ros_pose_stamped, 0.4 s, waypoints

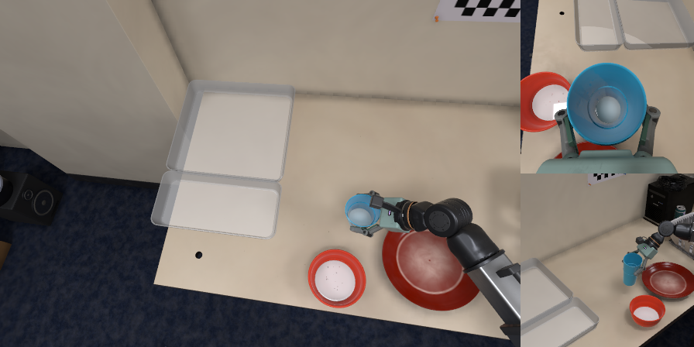R 609 535 176, 18 69 -70, 98 -11 15, 73. Base. Camera 311 647 1069, 39 16 -91, 15 -98 -11
pose: {position: {x: 0.6094, y: 0.5353, z: 0.1761}, orientation: {x: -0.666, y: -0.637, z: -0.329, w: 0.205}}
gripper: {position: 0.0730}
base: {forward: 0.0000, left: 0.0000, turn_left: 0.000}

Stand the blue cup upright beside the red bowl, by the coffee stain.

pose: {position: {x: 0.6217, y: 0.5747, z: 0.1355}, orientation: {x: -0.718, y: -0.563, z: -0.324, w: 0.248}}
gripper: {position: 0.0545}
base: {forward: 0.0000, left: 0.0006, turn_left: 0.000}
